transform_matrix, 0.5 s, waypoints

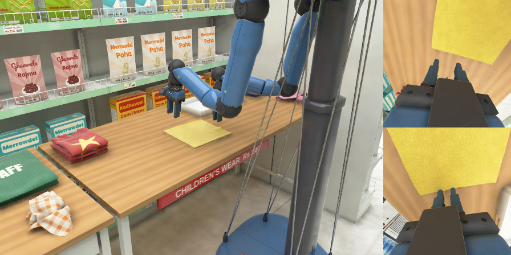R 396 -27 860, 1 0 -100, 99 -15 1, 19. L 497 182 925, 17 -2 -99, -98 10 -17, 40. Base. Camera -518 1152 1454, 62 -67 -40, -74 -68 -1
right matrix: 0.154 0.988 0.010 0.396 0.988 -0.154 -0.002 -0.027 0.000 0.010 -1.000 0.860; gripper: 0.019
left matrix: -0.105 -0.981 0.166 0.497 -0.995 0.103 -0.016 0.182 -0.001 -0.167 -0.986 0.925; gripper: 0.040
base: 0.000 0.000 0.000

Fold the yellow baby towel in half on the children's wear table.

right matrix: 0.153 0.986 -0.061 0.460 0.988 -0.153 0.004 -0.037 -0.005 -0.061 -0.998 0.883; gripper: 0.029
left matrix: -0.146 -0.989 0.022 0.536 -0.989 0.146 -0.004 0.174 0.001 -0.022 -1.000 0.901
